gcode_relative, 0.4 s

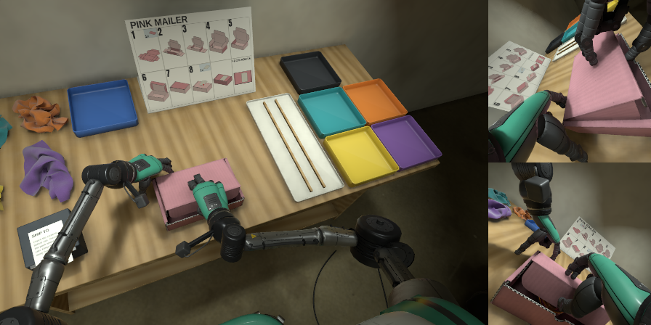R 521 7 900, 45 2 -89, 89 5 45, 44, tips 15 18 125, 24 76 125, 6 76 126, -10 40 66, -21 39 60. L 624 105 846, 4 -6 -100, -52 85 -7, 93, tips 15 7 124, 23 -101 125, 6 -101 125, -10 -40 66, -21 -39 60. Base. Camera 185 103 1654, 45 -29 -84, -35 -93 13

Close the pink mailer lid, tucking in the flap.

T1 G91 G1 X-4.7 Y0.3 Z-4.4 A0.0 B2.4 C0.1 S39.1
T2 G91 G1 X-0.5 Y-0.3 Z-0.1 A0.0 B0.0 C0.0 S93.0
T2 M100 (index) 0.3 -1.2 0.6
